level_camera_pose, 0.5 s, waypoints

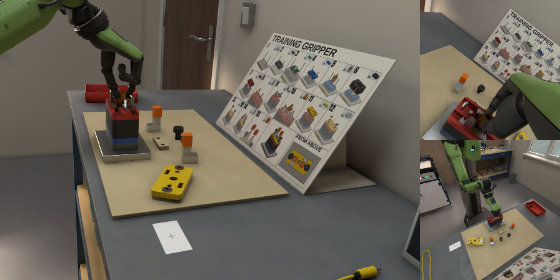R -168 204 769, -1 100 2, 89 0 45, 1, tips 15 36 125, 16 60 126, 6 44 66, -10 41 59. Base. Camera 340, 3 36 93, 100 -9 0
R458551442499600502589500545001t500500500i500500500m500500500r500500500 B500500500

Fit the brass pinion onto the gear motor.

R458552442502600497585500552000t502506498i501494498r500501500
